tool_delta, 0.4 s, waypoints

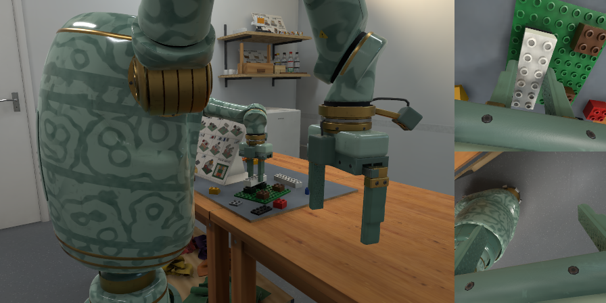R 153 181 435, 0 100 0, 29 0 -96, 110. L 95 323 1125, 1 100 -1, 77 -1 -64, 30. Base. Camera 386, 0 20 98, 100 1 0

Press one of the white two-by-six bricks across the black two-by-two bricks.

R500501500 L500500507500500499490 B500500501
